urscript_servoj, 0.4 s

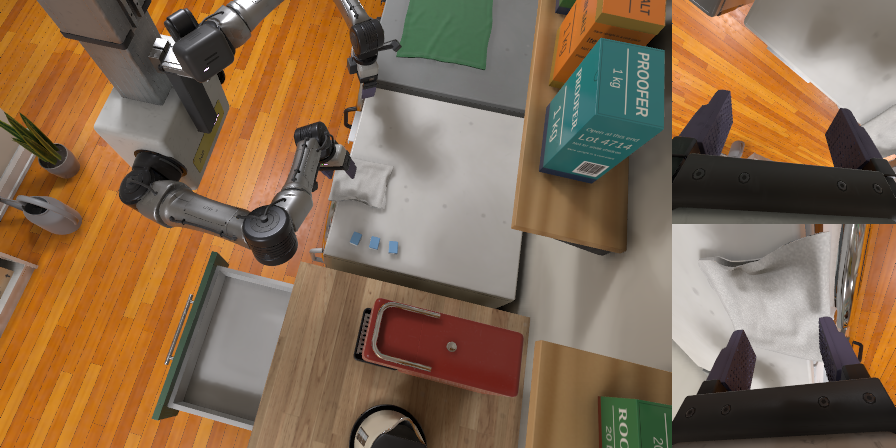R joints 109 14 -109 115 74 -74 14, 473 12 916, 45 1 -89, -89 -1 -45, 64. L joints 109 59 -101 113 101 -91 -97, 470 297 971, 0 0 -100, 50 -87 0, 94. Torso joints 369. Base. Camera 598 -535 2036, -8 32 -94, 97 24 0
servoj([1.9007, 0.2480, -1.9068, 2.0043, 1.2835, -1.2928, 0.2381]) # right
rq_move(81) # right
servoj([1.9059, 1.0274, -1.7709, 1.9684, 1.7646, -1.5831, -1.6966]) # left
rq_move(1) # left
set_torso([0.369])
set_base([0.000, 0.000, 0.0000])

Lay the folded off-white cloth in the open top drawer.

servoj([1.8954, 0.1020, -2.0690, 2.2534, 0.7664, -1.5841, 0.7336]) # right
set_base([0.000, 0.000, -0.0002])
